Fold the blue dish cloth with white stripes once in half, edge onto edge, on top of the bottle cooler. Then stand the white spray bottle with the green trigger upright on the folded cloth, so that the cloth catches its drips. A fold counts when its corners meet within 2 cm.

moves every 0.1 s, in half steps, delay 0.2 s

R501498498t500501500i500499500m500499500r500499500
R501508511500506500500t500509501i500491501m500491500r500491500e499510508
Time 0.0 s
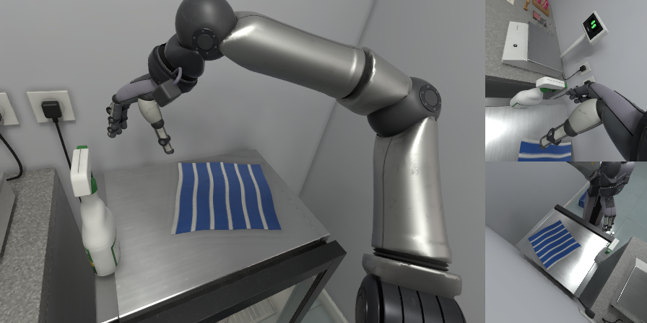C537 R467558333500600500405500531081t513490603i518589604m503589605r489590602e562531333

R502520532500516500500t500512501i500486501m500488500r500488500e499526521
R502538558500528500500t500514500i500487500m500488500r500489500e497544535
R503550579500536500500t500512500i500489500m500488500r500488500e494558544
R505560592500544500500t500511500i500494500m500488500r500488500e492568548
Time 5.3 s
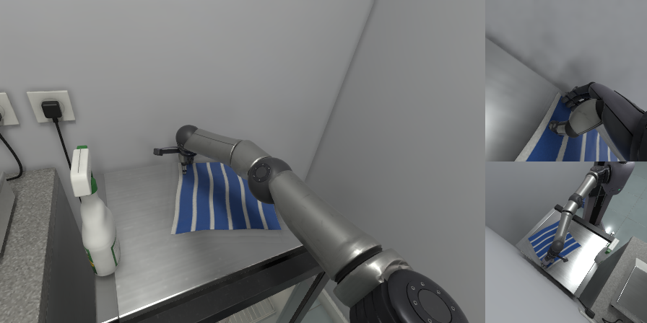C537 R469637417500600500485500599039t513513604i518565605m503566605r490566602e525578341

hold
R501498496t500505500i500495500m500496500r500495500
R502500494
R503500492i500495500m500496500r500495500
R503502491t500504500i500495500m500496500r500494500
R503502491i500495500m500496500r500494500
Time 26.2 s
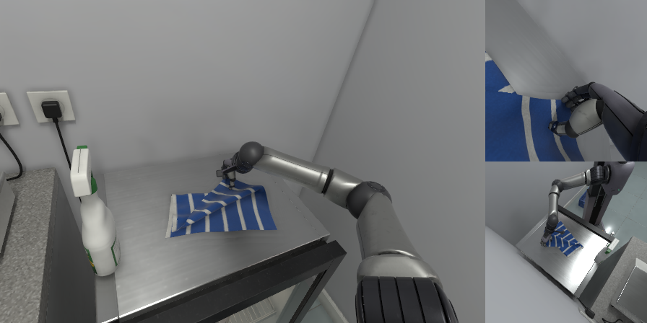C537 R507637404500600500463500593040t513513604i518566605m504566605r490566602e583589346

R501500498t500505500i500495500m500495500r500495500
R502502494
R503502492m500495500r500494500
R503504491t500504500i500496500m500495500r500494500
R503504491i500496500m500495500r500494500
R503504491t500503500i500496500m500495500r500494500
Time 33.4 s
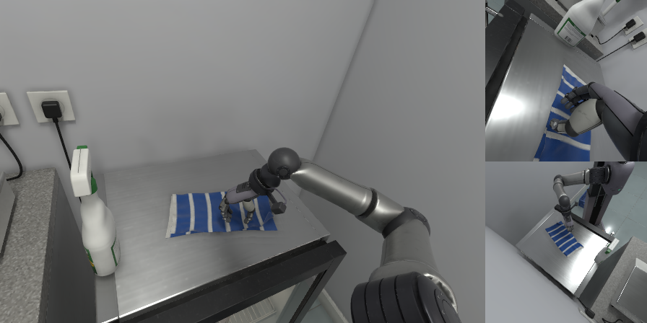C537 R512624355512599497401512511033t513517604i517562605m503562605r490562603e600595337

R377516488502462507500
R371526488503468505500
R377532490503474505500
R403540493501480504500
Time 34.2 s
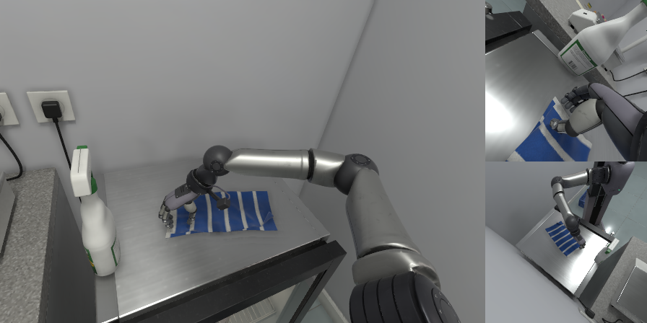C537 R477631353506600501404507474033t513517604i517562605m503562605r490562603e569575350

hold
hold
hold
R503502499
R504506499500498500500
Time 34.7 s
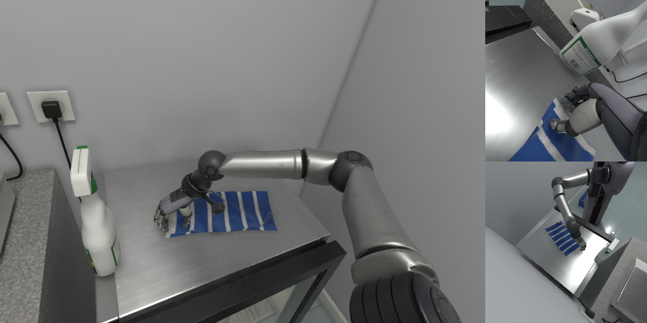C537 R476634352506600502404506473033t513517604i517562605m503562605r490562603e567574350

R505512497
R504512499
R503512499
R501512498
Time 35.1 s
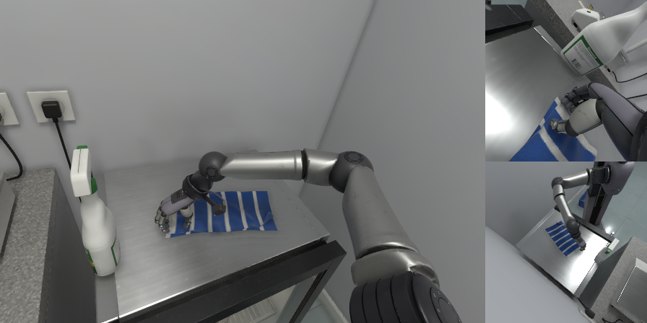C537 R476635352506600502404506472033t513517604i517562605m503562605r490562603e567574350

R501512498
R501512498
R501514498t500506500i500498500m500498500r500495500
R501498498t500512498i500495499m500497499
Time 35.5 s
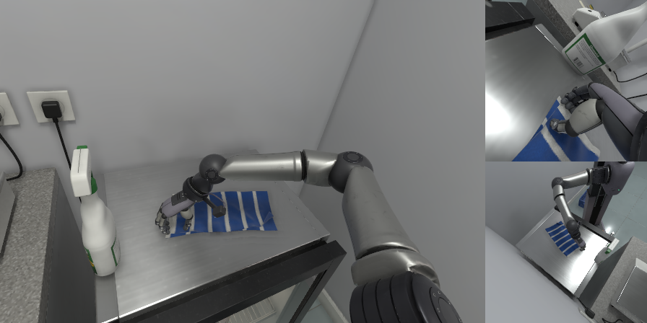C537 R476636352505600502404505472032t513517604i517561605m503561605r490562603e567574350

Rt501516496i500492499m500495499
Rt501514496i500492499m500495499r500497500
Rm500495500r500497500
Rt500505499i500496499m500496500r500496500
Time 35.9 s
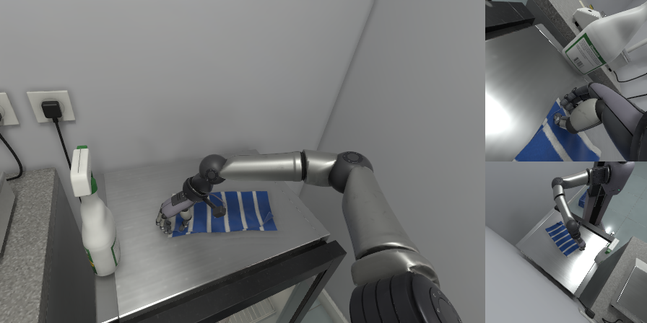C537 R476637353505600502404506472014t514530602i517555604m503557604r490557603e567574350

Rt500503500i500496500m500497500r500496500
Rt500504500i500496500m500497500r500496500
R499502497t501512495i500491498m501494499
R497504497t501510496i500493498r500497499
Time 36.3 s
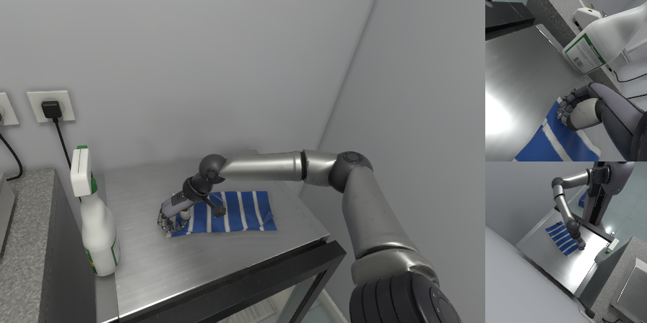C537 R476636352506600502404506472002t514537600i517550603m503552604r490552603e567574350

R495506496t500504499i500495499r500496500
R493506496t500500501i500497500m500499501
R493508496t499497502i500499500r500497500
R493508496t499497501
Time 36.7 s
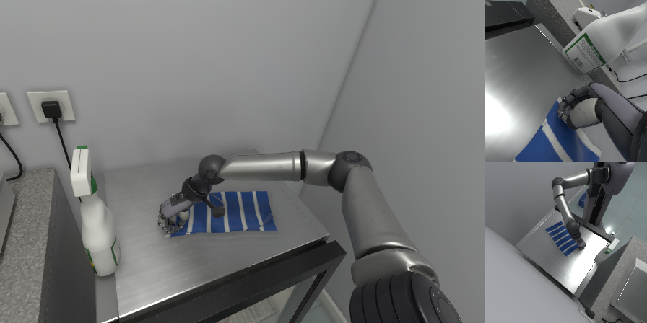C537 R476637352505600502404506472000t514538601i518548604m504549604r490548602e566574350

Rt500497501r500498500
Rt500497501i500502501
Rt500497501i500503501
Rt500496502i500504502
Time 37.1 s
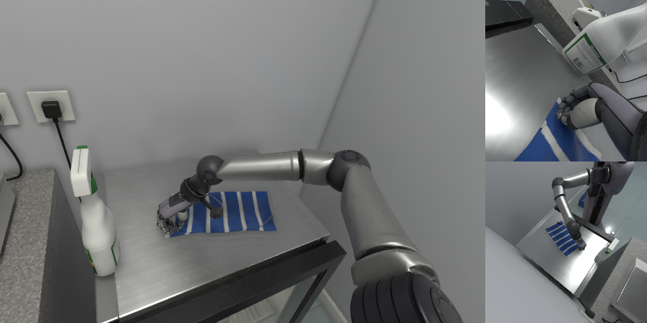C537 R475637352505600502404506472000t513534602i518546603m504546604r490545603e565574351

hold
Rm499502502
hold
Rr500499500
hold
Rt500497501m500502501
R498506499t500495501i500505501m500504501r500502500
R496506499t500492501i500508501m500507501r500508500
R492506497t500489501i500510501m500510501r500510500
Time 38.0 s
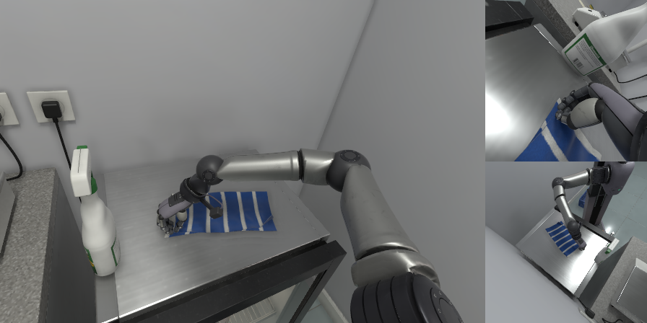C537 R475637352505600502404505472000t513533603i517546604m503546604r490544603e565574351

R492504497t500490501m500509501
R491504495t500490501i500509502m500509501r500506500
R491506495t500492501i500509502m500508502
R491506495t500494501
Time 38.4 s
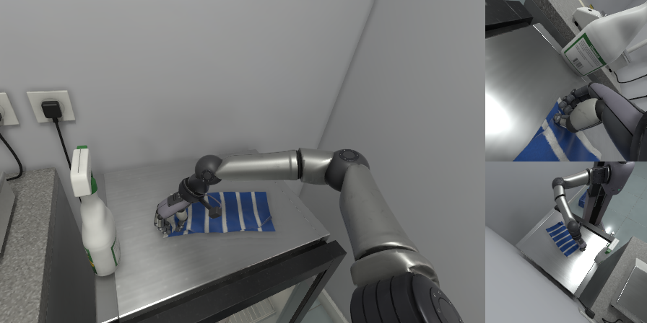C537 R474637352505600502404506472013t513526604i517551604m503552604r490553602e564573351

R492504497i501508502m500505502
R494484498
R502460501499502497500t500501500
R525444515499512497500t500503499i500502500m500502500r500499500
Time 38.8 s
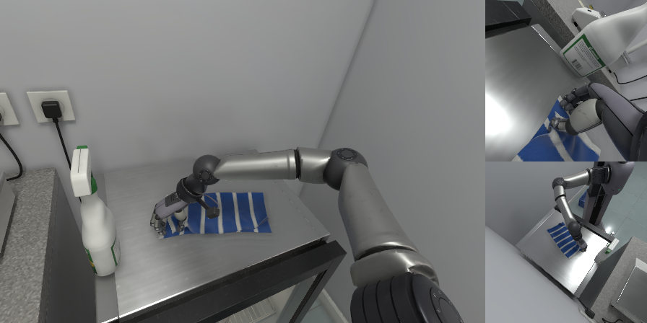C537 R473636351505600502404505472025t513519605i517556605m503557605r490557602e563573351

R556442534499526497500t501510498i499492498m500496498r500495500
R585456549499538496500t501517496i499487497m500493498
R600474561500546494500t500502500i500497500m500498500r500499500
R607486565500548494500t499494502i500503501m500500501r500504500
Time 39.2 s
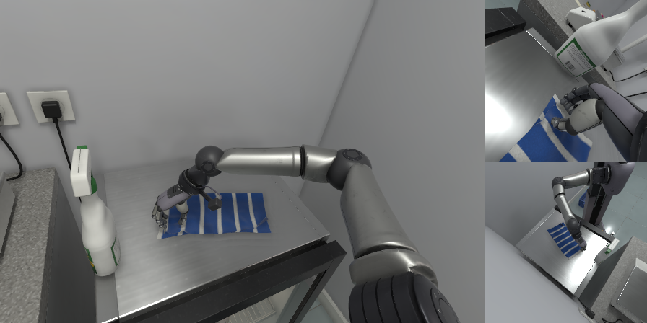C537 R475630353506600501403506477024t513522604i518559606m503559605r490555603e567573350

R608490568500550494500
R610492568498550493500
R612492569499550491500
R614496563499550491500
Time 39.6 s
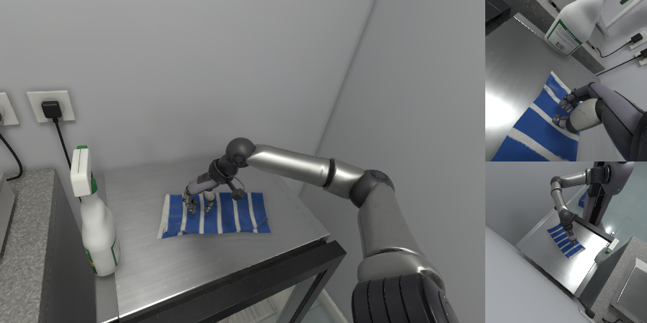C537 R492626364509600499400509502020t512523604i517556605m503557605r490556603e583584347

R616502556501548492500
R620520527500540494500
R620536496499530496500
R608544475499520496500
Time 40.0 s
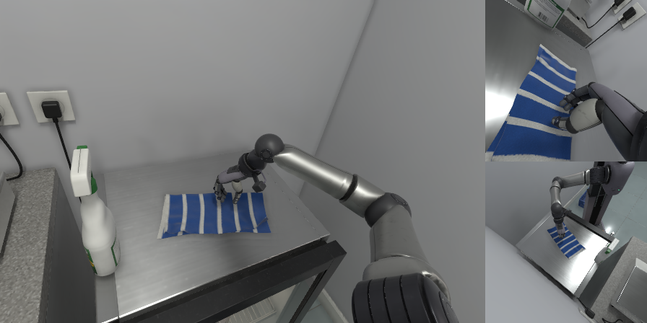C537 R510626374512599495405513529022t512522605i517556605m503557606r490557603e594593341

R591540467501514496500
R568530466
R554522465
R543514466
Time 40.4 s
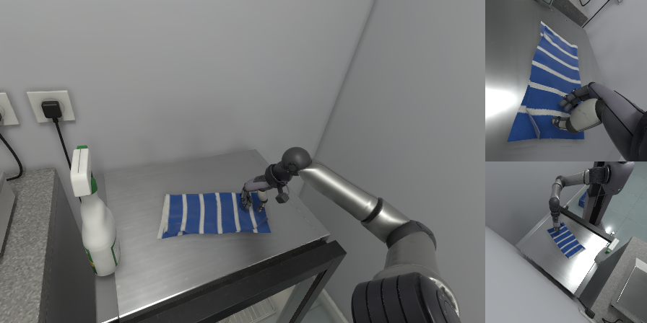C537 R528632373513599493411514543022t512522605i517556605m503557606r490557603e606601330

R539510465
R537508464
R538506462
R538504462
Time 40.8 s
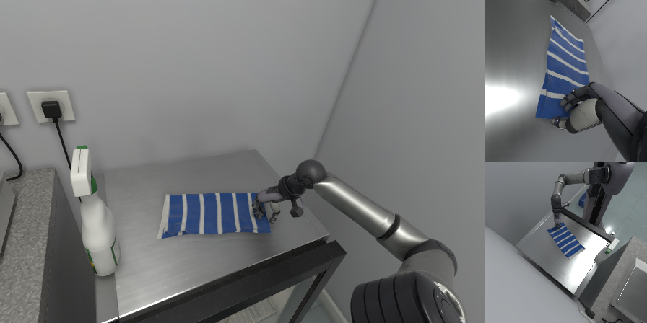C537 R536635367513599493411515544022t512522605i517556605m503557606r490557603e612604321

R540502463e534486454
R539502465e539472454
R537500464e541460455
R532486468e531464464
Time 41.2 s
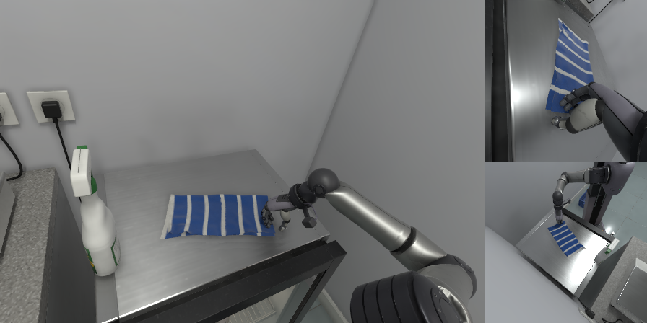C537 R543636361513599493411515544022t512522605i517557605m503557606r490557603e617604314

R525468477i501500500e525462475
R516450482e517466487
R511438487e512466496
R507440492
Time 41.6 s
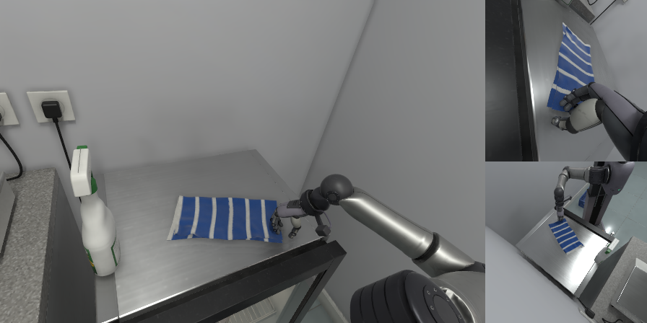C537 R549634357513599493411515544022t512522605i518557605m503557606r490557603e623598307

R504446495
R499464497i499500500
hold
hold
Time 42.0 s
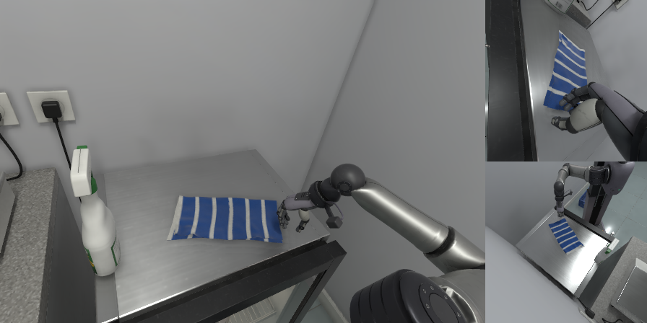C537 R550625355513599493411515544022t512522605i518557605m503557606r490557603e624594307

hold
hold
R469500498501492503500t500494500i500507500m500507500r500507500
R436500496503482505500t500485500i500515500m500515500r500514500
R399502494504470508500t500483500i500517500m500517500r500514500
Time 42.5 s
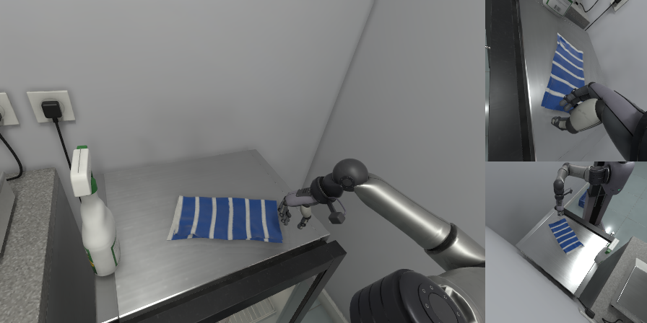C537 R550622355513599493411515544023t512521605i517557605m503557606r490557603e624593308

R375502494506462508500r500512499
R361504494505456510500e432492602
R357502492507456511500e420490602
R355502492506454513500
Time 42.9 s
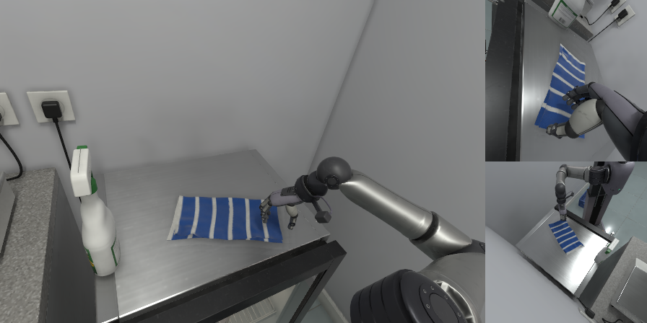C537 R538623355511599496406511532055t512506605i517574606m503574606r490572603e619592317

R355504492507456511500
R355506492507458511500
R355512492505460510500
R360520491505466510500
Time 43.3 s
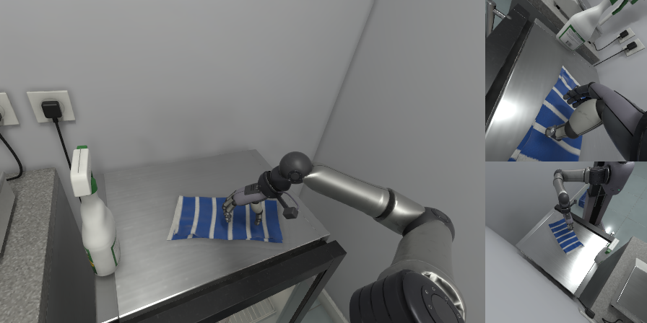C537 R515623354505600501400505508059t512503605i517575606m503575606r490576602e606590333

R370530492504472508500
R397538493504482508500
R430542496503488505500
R461532497
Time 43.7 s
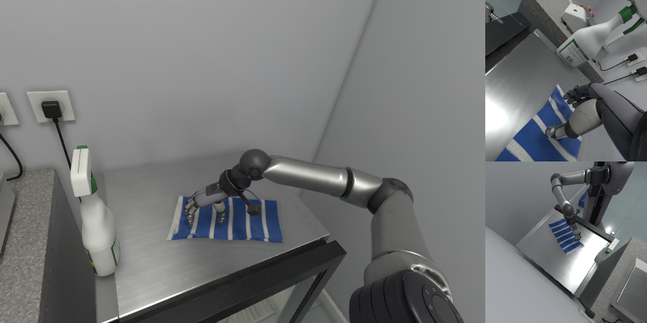C537 R492626353500600504401501488059t512503605i517575606m503575606r490576602e588583345

hold
hold
hold
hold
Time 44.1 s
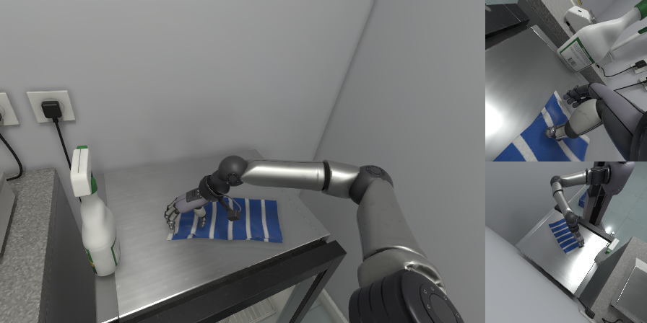C537 R483632353498600505402499482059t512503605i517575606m503575606r490576602e579580348

R506506500
R513514500
R516518501
R515518501
R513514500
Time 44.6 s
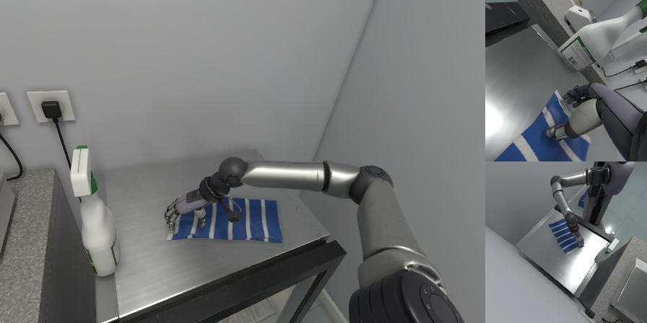C537 R483633353498600505402499483059t512503605i517575606m503575606r490576602e580580348

R509512499
R507508498
R503504499502498501500
hold
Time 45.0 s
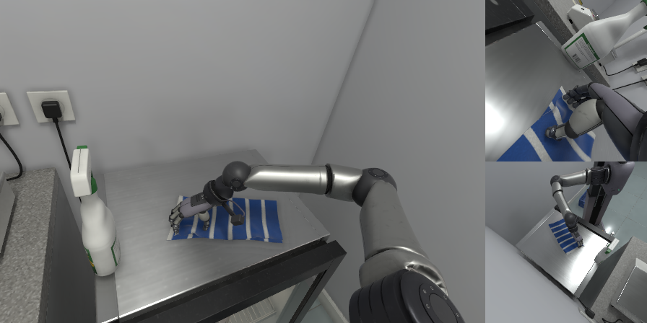C537 R486636353497600505402498483059t512503605i517575606m503575606r490576602e582581348

hold
R501500498500500500500
hold
R499500497t501489499i500510500m500510500r500509500
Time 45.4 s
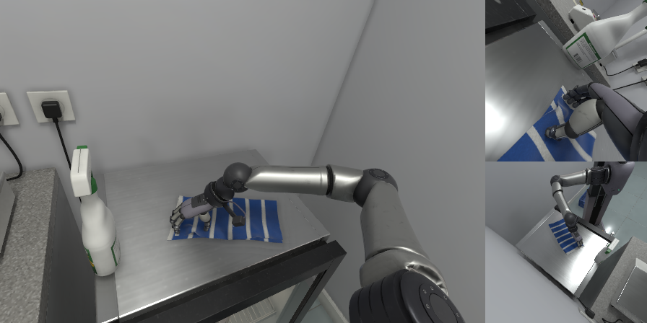C537 R486636353497600506402498482059t512503605i517575606m503575606r490576602e582581348

R497502497t501486498i500509500
R492502497t501487497i500507499r500508500
R492502497t501492497m500504499
R491502497t500498500i500502500
R491502497t499503502m500503500
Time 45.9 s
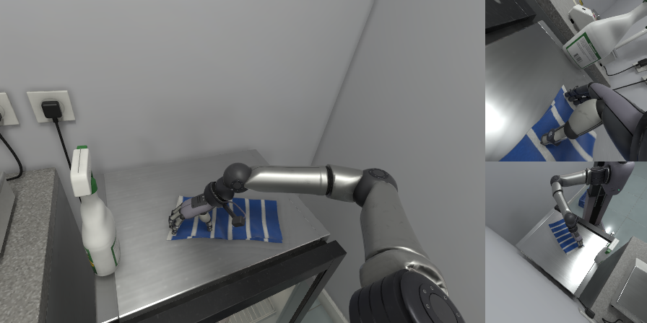C537 R486637353497600506402498482080t513492603i517584606m503584606r490585602e582581348

R491502497m500502500
R492502497t500504501i501500500
R492502497t500504501
R494504498
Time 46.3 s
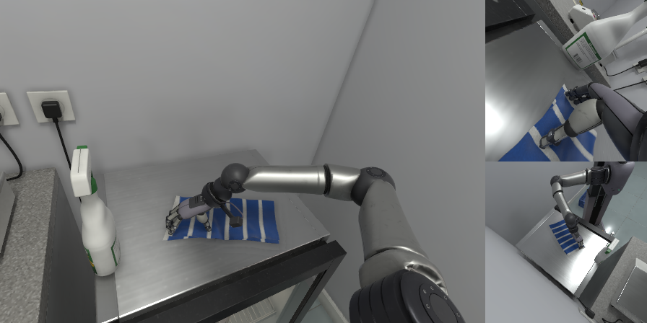C537 R484637353497600506402498482081t512490603i517586605m503587605r490586602e580581348

Rm500499500
Rt500504501
hold
hold
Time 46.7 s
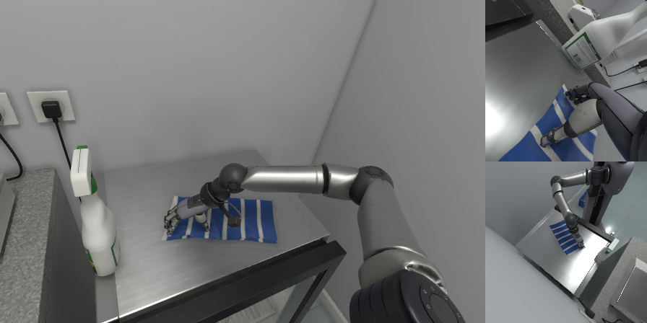C537 R484637353497600506402498482081t512492604i518586605m503587605r490586602e580580348

R500504500499500502500t501504501i500499500
R500504500499500504500
R501504498498500506500t501504501m500499500
hold
Rt501505501
hold
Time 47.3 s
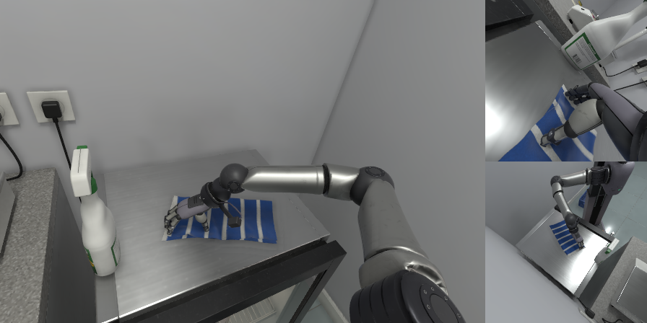C537 R484637353496600506402497482081t512492604i518585605m503586605r490586602e580581348

Rt502505501
hold
R498506499t502503500i500503499m500503500r500503500
R496506499t503501500i500504499m500504500r500504500
R494504498
R492504497
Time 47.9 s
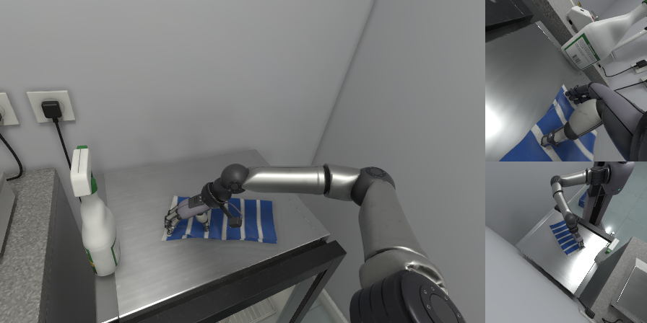C537 R484637353495600505402496482081t512492603i518587605m503587605r489588602e580581348

R491504497
hold
hold
hold
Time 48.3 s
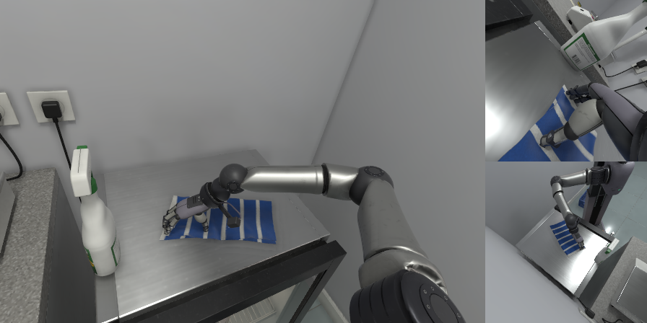C537 R483637353495600505402496482081t513491603i518589604m503589605r489590602e580580348

hold
hold
hold
hold
hold
hold
hold
Rt501503500
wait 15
Rt500502501
hold
hold
hold
hold
hold
hold
hold
Rt500502500
hold
hold
hold
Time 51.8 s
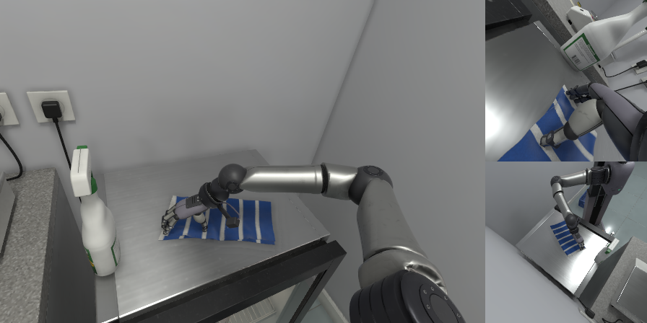C537 R482637353495600505402496482081t513492603i518589604m503589605r489590602e579580348

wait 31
R498496499500500500500t500503501i500498500m500498500r500499500
R496472499t500512503i500488501m500490500r500490500
R491442497499500502500t500511502i500485501m500487500r500488500
R484406492499498502500t500513501i500487500m500487500r500488500
R477382486498494499500i500495500m500495500r500490500
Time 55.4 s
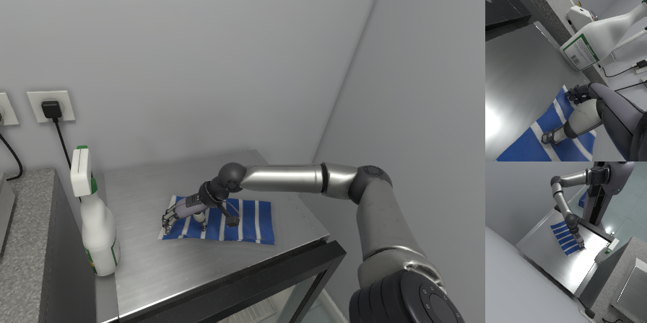C537 R482634353495600505402496482067t513500605i518578605m503581605r490581602e579580348

R470368482498492499500t499502499i500497500m500495500r500495500
R466364480499490497500t500501499i500498500m500496500r500496500
R465362480499488497500t500506500i500493500
R465360478497488497500t501525496i499485498m500492499
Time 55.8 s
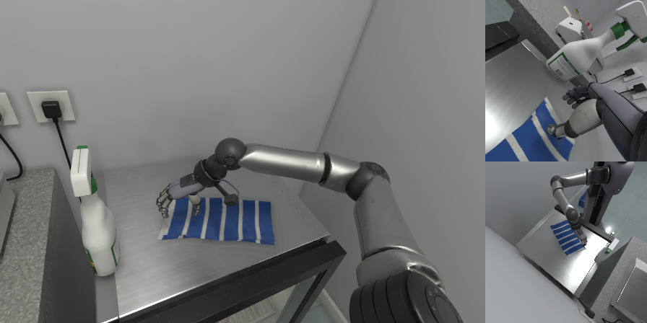C537 R478617351495600504402496479053t513507604i518572605m503573605r490573602e577578349

R465360478497488497500t499500500i500501500m500499500
R465360478497488497500t500493500
R465360478499488497500
R465360478499488497500
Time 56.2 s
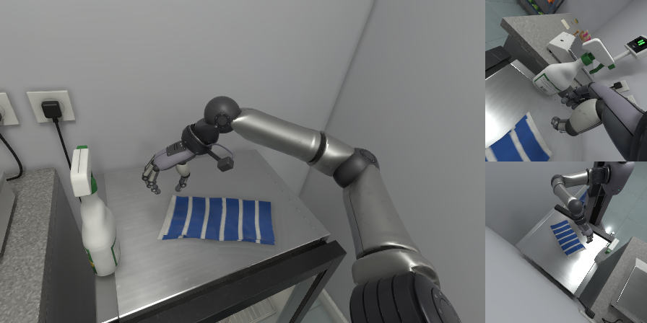C537 R473595348496600502404497473037t513517604i517565605m503569605r490571602e569572350

R464360475499488497500e423438483
R458368473499488497500e420434475
R436402459499490497500e411440468
R411440445499490497500e403448461
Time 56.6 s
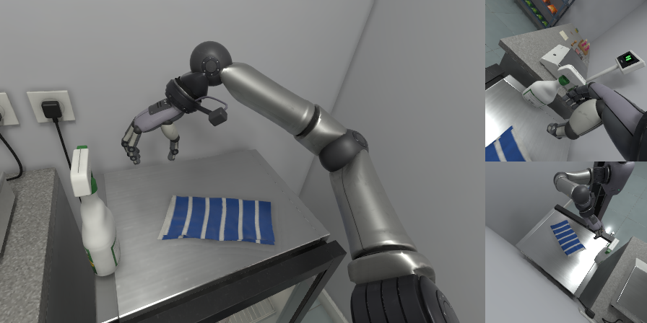C537 R466570344498600501406499466049t513509604i518570605m503570605r490571602e554559348

R391478436499492497500
R387498433498492499500
R399508441
R421508452500496500500
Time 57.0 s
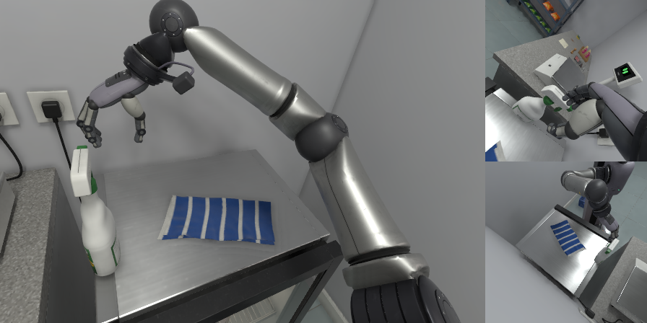C537 R453563337500600500408500461049t513509604i518570605m503570605r490571602e542552343

R451504469
hold
hold
R501498498499500502500
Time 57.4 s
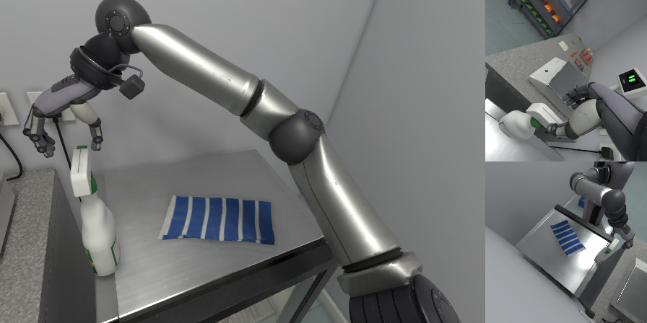C537 R441564330500600500409500459049t513509604i518570605m503570605r490571602e529549336

hold
hold
R503516497
R505534497502502501500
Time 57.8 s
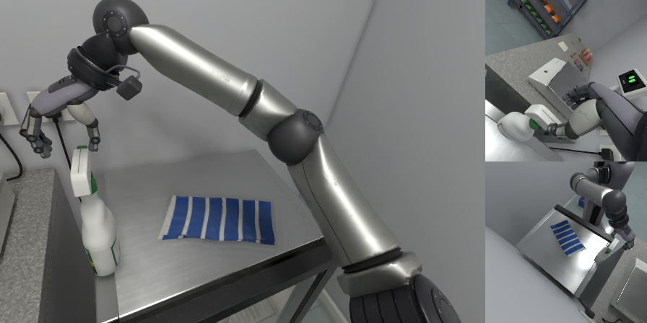C537 R440564330500600499409499459049t513509604i518570605m503570605r490571602e528549336

R507554498
R504560499500504500500
R503554497
R501544496
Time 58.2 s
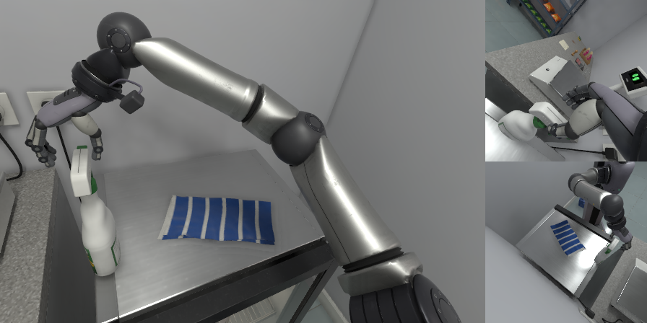C537 R441570330499600500408499460049t513509604i518570605m503570605r490571602e530551338

R501526496
hold
hold
hold
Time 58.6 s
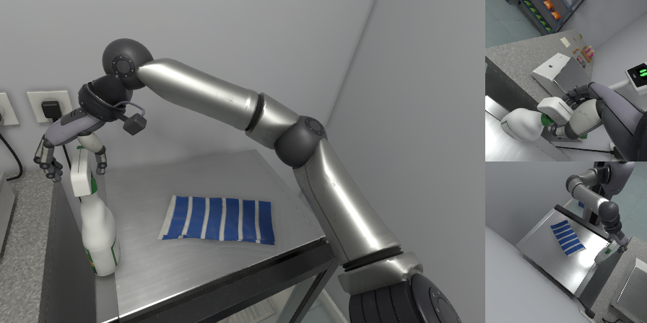C537 R441577330499600499408499461049t513509604i518570605m503570605r490571602e533554340

hold
hold
hold
R503498499
hold
hold
R503498497
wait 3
Rt500510500i500491500m500492500r500492500
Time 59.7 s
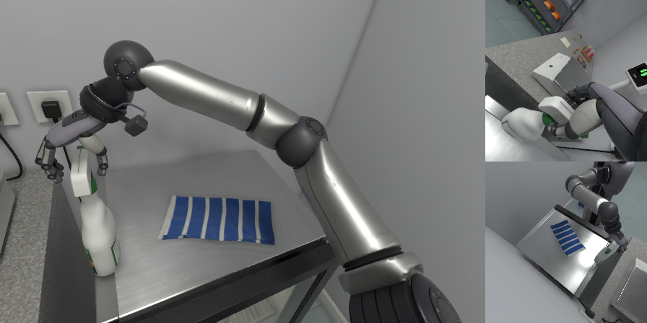C537 R441577330499600499408499461049t513509604i518570605m503570605r490571602e533554340

Rt500513500i500488500m500488500r500488500
Rt500512500i500488500m500488500r500488500
Rt500510500i500488500m500488500r500488500
Rt500509500i500489500m500489500r500488500
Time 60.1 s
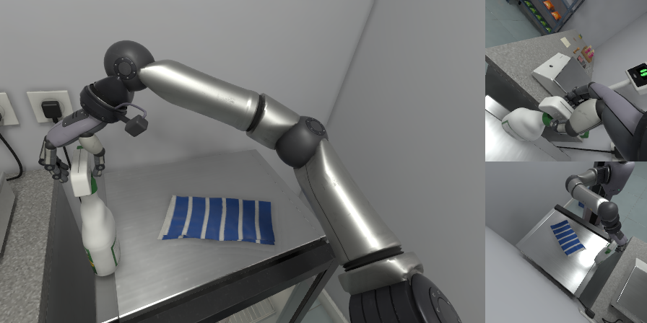C537 R441577330499600499408499461030t513518604i518561605m503561605r490562602e533554340

Rt500502499i500499499m500501499r500496500
Rt502519493i499493496m500499497r500498499
Rt504535484i499485493m500495496r500501499
Rt505538479i499480491m500491496r501496498
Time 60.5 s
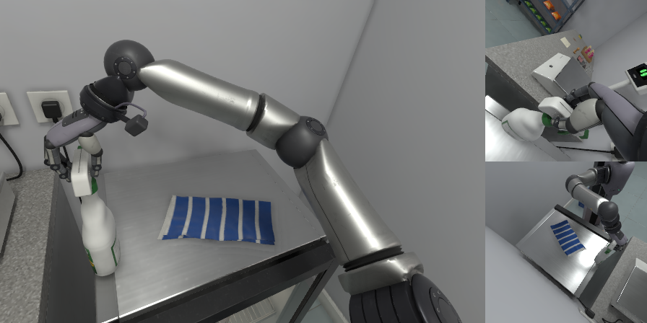C537 R441577330499600499408499461020t513522604i518554605m503555604r489554603e533554340

Rt504535481i499479491r501492497
Rt504537480i499475490m501487496
Ri501474489r501494498
hold
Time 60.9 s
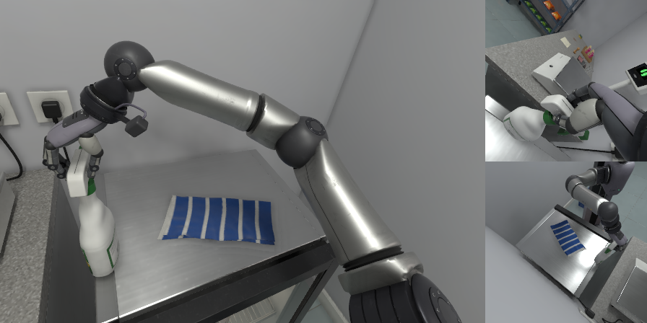C537 R441577330499600499408499461017t514526603i515556605m503555604r489554602e533554340

R501498496
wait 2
R504486499
R508472501
R515454505e503492497
